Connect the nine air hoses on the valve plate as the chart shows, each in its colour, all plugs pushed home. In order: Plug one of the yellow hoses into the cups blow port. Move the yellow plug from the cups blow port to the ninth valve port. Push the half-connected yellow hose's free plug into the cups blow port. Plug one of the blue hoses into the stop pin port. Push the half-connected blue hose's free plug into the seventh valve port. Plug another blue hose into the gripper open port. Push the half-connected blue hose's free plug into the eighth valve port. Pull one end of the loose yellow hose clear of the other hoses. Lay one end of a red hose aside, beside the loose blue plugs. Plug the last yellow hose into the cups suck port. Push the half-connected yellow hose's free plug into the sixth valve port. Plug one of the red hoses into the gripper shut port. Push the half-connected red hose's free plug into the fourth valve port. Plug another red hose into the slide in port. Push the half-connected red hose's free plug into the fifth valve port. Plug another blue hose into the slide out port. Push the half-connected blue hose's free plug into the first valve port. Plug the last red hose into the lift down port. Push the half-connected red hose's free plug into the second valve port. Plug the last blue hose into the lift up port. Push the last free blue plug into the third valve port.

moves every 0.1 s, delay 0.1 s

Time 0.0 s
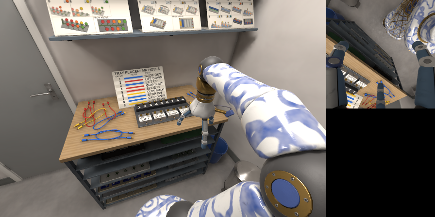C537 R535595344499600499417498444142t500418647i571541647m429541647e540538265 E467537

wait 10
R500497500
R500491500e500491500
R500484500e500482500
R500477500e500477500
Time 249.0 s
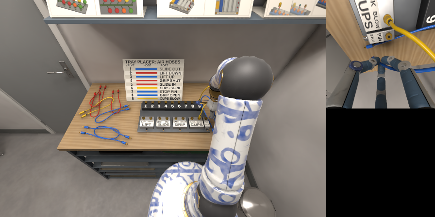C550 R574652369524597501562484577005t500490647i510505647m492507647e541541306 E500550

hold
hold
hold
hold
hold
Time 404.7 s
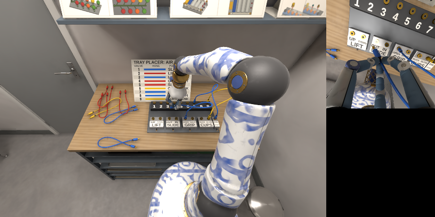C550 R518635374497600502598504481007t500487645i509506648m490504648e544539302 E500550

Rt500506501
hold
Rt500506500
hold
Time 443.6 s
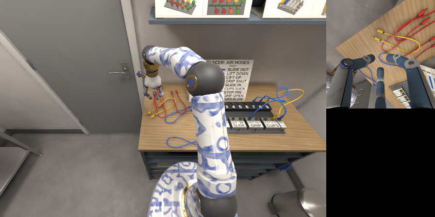C550 R487631389502600501586498551030t500477647i520511647m480511647e526552319 E500550

B500514500
B501508500
hold
hold
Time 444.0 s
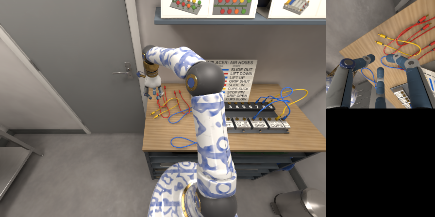C550 R487632389502600501586498551030t500477647i520511647m480511647e526552319 E500550

hold
hold
hold
hold
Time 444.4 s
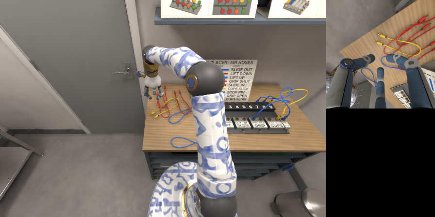C550 R487631389502600501586498551030t500477647i520511647m480511647e526552319 E500550

hold
R502526503500497501500
R504552506499494502500
R506564509499493502500
R506561509500493502500
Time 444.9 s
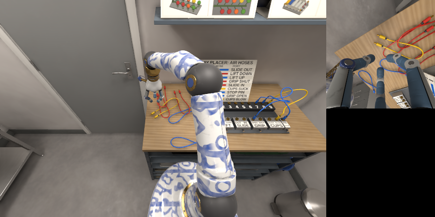C550 R487645391500600500583500556030t500477647i520511647m480511647e527558325 E500550

R504549506500494502500
R503536504500495501500
R502519502
hold
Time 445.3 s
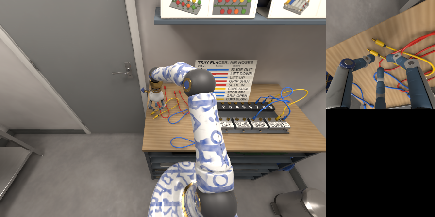C550 R489664394499600499578502562030t500477647i520511647m480511647e527565331 E500550

hold
hold
Rt500488500i495497500m505498500
Rt500479500
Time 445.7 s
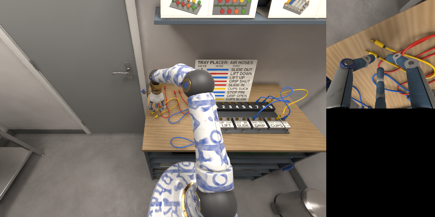C550 R489665394498600499578502562030t500475647i519511647m481511647e527565331 E500550

Rt500478500
Rt500484500
hold
hold
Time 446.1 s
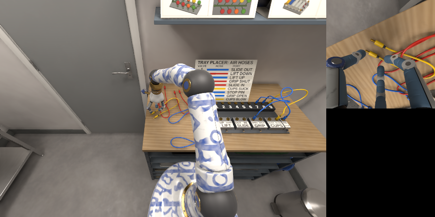C550 R489665394498600499578502562039t500453647i515509647m485509647e527565331 E500550

hold
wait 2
R496506508500499500500
R493513515
R493521514500499500500
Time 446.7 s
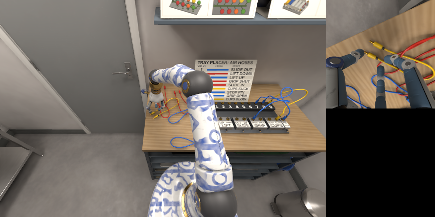C550 R487667397498600499578502563040t500452647i515509647m485509647e525569333 E500550

R495522509
R498515504e501512507
Re503505503
hold
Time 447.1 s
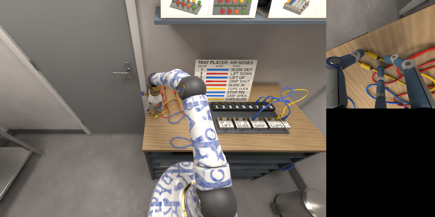C550 R486674399498600499578502563040t500452647i515509647m485509647e525575336 E500550

hold
hold
hold
R500503500
R499508499500499501500
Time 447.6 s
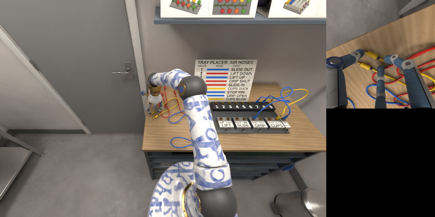C550 R486674399498600499578502563040t500452647i515509647m485509647e525575336 E500550

R499510499
R500507499
R500504500t500500499
R501502500
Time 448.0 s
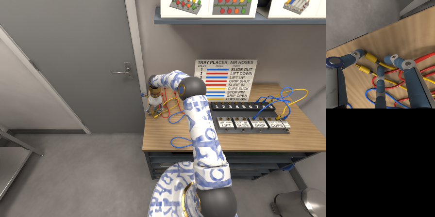C550 R486677399497600499577503564040t500451647i515509647m485509647e525576337 E500550

R501500500t500501499
Rt500502500
R500500500t500503500
hold
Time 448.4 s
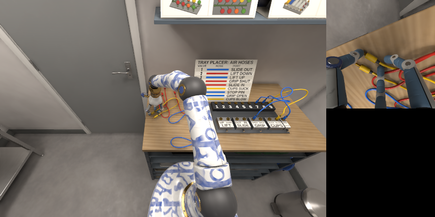C550 R486677399497600499577503564040t500451646i515509647m485509647e525576337 E500550

Rt500503501
hold
Rt500502502
Ri497498500m503498500
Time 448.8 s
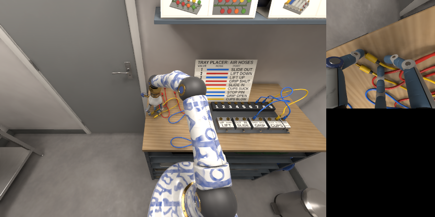C550 R486677399497600499577503564039t500452647i515509647m485509647e525576337 E500550

Rt500501500
Rt500501499i497498500
Rt500500498i497498500m503498500
Rt500499497i497498500m503498500
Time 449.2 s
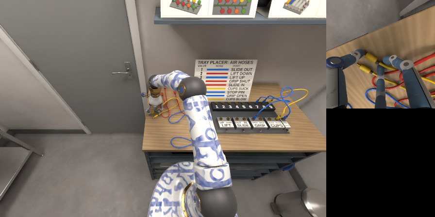C550 R486677399497600499577503564035t500451647i512507647m488507647e525576337 E500550

Ri497498500m503498500
Ri496498500m503498500
Rt500501501m504498499
Rt500502502i497499499
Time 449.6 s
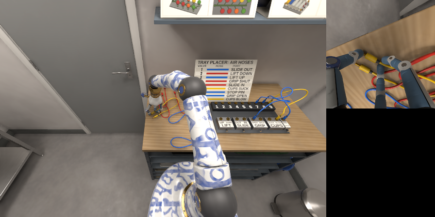C550 R486677399497600499577503564032t500450645i510505648m490506648e525576337 E500550

hold
hold
R500501500t500501501
hold
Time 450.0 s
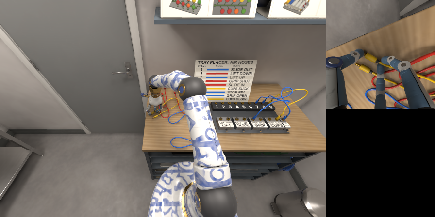C550 R486677399497600499577503564032t500451646i510505648m490506648e525576337 E500550

Ri503502500m497502500
hold
Ri503502500
Ri503502500m497502500
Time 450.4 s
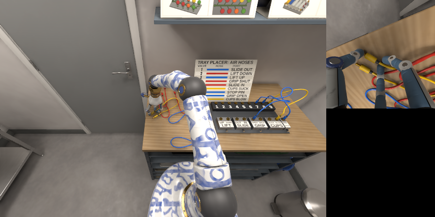C550 R486677399497600499577503564035t500451647i512507648m488507648e525576337 E500550

Ri503502500m497502500
Ri503502500m497502500
Ri503502500m497502500
Ri503502500m497502500
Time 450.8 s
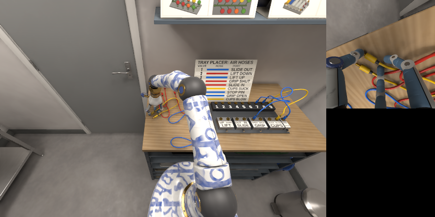C550 R486677399497600499577503564040t500451647i515509647m485509648e525576337 E500550

Ri503502500m497502500
Ri502501499m498501499
hold
hold
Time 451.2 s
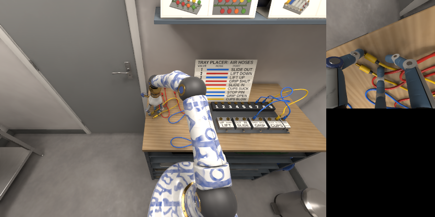C550 R486677399497600499577503564044t500451647i518510647m482510647e525576337 E500550

hold
R500490500
R500482500
R500485500
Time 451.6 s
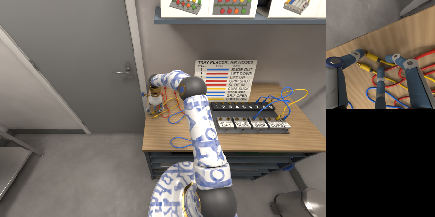C550 R486673399497600499577502564044t500452647i518510646m482511647e525574336 E500550

hold
hold
hold
R504486489500501499500t500503499i502501500m498501500
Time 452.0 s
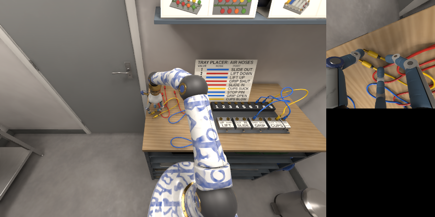C550 R486672399497600499577502564044t500452647i518510646m482511647e525573335 E500550

R508474480t500508499
R508479483t500512500
R504492494t500512500
Rt500512500
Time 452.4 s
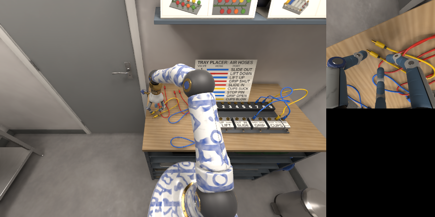C550 R488665393498600500578502563039t500463647i520511647m480512647e527565331 E500550

Rt500512500
Rt500506500i499500500m501499500
Rt500508497i488493494m512493494
Rt500491500i495497500m505497500
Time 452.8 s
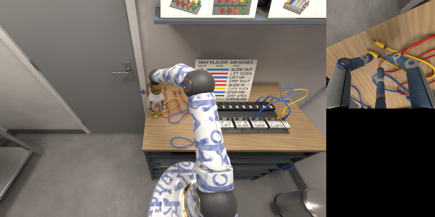C550 R488665393498600499578502563029t500473646i518510646m482510646e527565331 E500550

Rt500478501
Ri502501503
Rt500486500
hold
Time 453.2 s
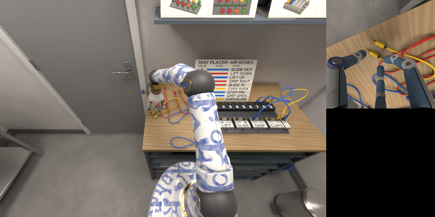C550 R488665393498600499578502563038t500453647i515508647m485509646e527565331 E500550

hold
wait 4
R497505508500498500500
R494511515500496500500
R495519515
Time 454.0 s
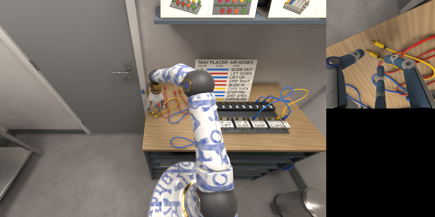C550 R487666396498600499576502565039t500452646i515508647m485509647e526569333 E500550

R497522510501498500500
R498515504
hold
R500500499500500500500
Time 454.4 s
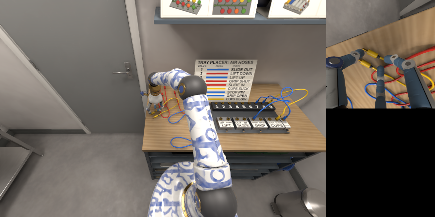C550 R486673399499600499575501567039t500452646i515508647m485509647e524574336 E500550

hold
hold
R500501500
R500506500500501500500
R500511500
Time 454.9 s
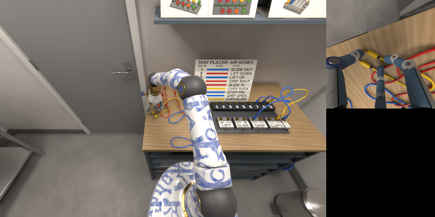C550 R486673399499600499575501567039t500452646i515508647m485509647e524574336 E500550

R500511500500501501500
R500507500
R500503500500500500500
R500501500t500501501
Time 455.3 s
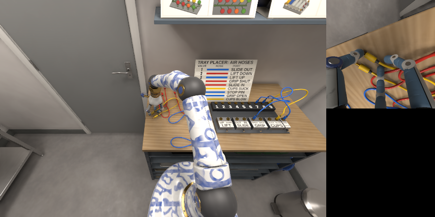C550 R486677399497600499575502566040t500451646i515508647m485509647e524576337 E500550

hold
Rt500502501
Rt500503501
Rt500503500
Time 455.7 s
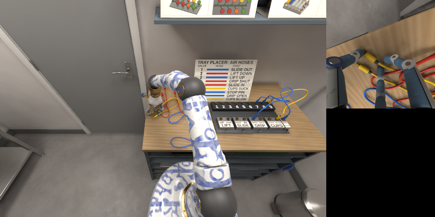C550 R486677399498600499575502566040t500451647i515508647m485509647e524576337 E500550

Rt500503499
Rt500503498
Ri497498500m503498500
hold
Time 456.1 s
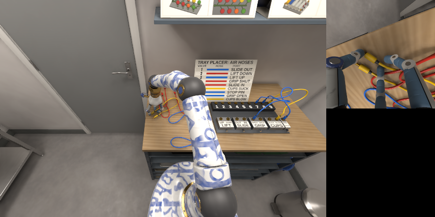C550 R486677399498600499575503566039t500452646i515508647m485509647e524576337 E500550

Rt500501500i497498500m503498500
Rt500500501i497498500m503498500
Rt500499502i497498500m503498500
Rt500501502i497498500m503498500
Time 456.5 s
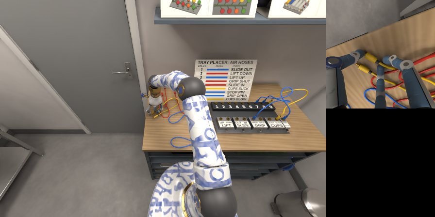C550 R486677399498600499575502566034t500451646i511506647m489506647e524576337 E500550

Rt500501502i496498500m503498500
Rt500502501m503498500
Rt500502500
Rt500503499
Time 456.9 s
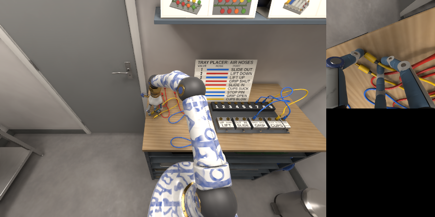C550 R486677399498600499575503566030t500451648i508504647m491505647e524576337 E500550

Rt500501498
Rt500500498
Rt500500498
Rt500501499
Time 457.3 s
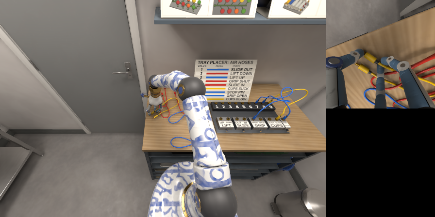C550 R486677399498600499575502566029t500450646i508504647m492504647e524576337 E500550

Rt500503500
Rt500504501
R501499501498500503500t500505502
R502498502493501509500t500504503
